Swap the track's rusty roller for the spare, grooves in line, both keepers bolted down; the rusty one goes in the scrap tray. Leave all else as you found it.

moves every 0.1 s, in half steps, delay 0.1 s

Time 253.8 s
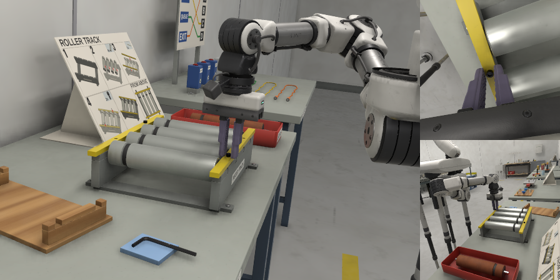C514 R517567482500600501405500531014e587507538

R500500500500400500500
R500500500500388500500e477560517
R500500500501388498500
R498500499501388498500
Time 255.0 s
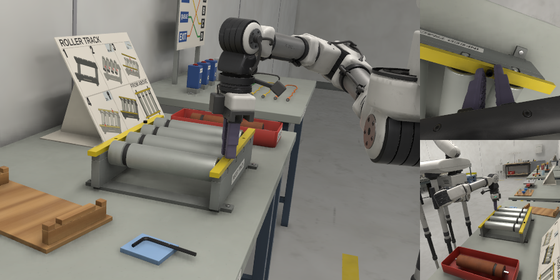C514 R517567482500600500538500408014e581523543

R500500500501388498500e500496500
R500500500501388498500e497502500
R500500500498386499500e499508502
R500498500498386499500e501496498
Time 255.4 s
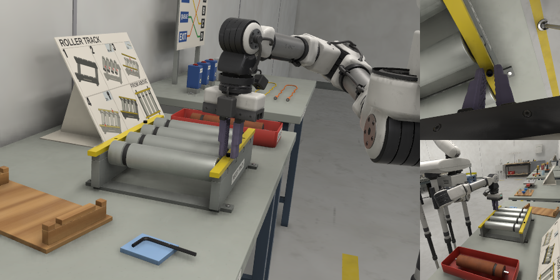C514 R517567482500600501594500466014e581522543

R500500500500386500500e500502500
R500500500500386500500e501496498
R500500500500386497500e497500500
R499500502501388498500e500496500
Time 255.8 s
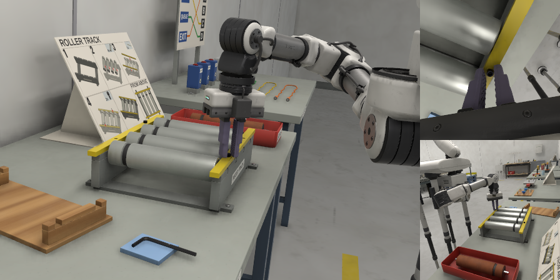C514 R517567482500600501588500548014e582522543

R500500500500388500500e500502500
R500500500498386499500e500502500
R500500500500386497500e496506502
R500500500500386500500e500502500
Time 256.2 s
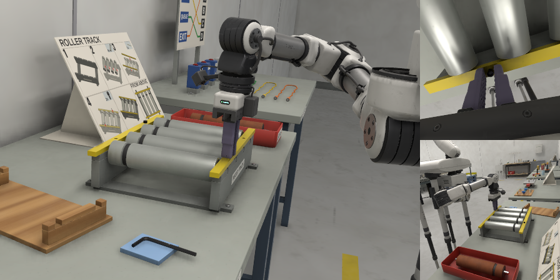C514 R517566482500600500523500597014e582522543

R500500500500408500500
R500500500500452500500
hold
hold
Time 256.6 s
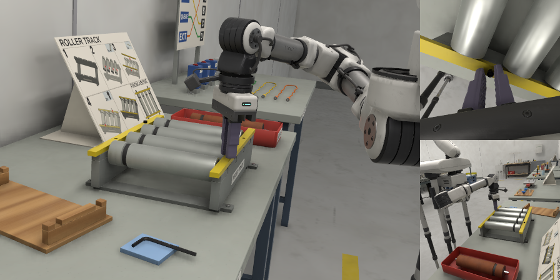C514 R517566482500600500462500592014e581525543

hold
R500500500500500500486
hold
hold
hold
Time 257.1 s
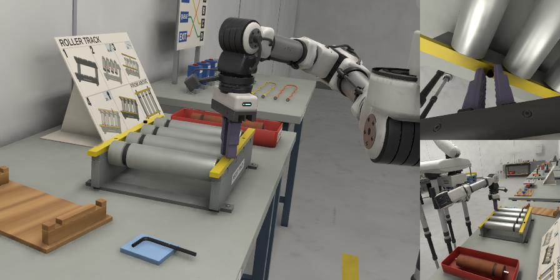C514 R517566482500600501461499592010e581525543

hold
hold
R500500500500522500500
R500500500500566500500
R500500500500598500500e522446490
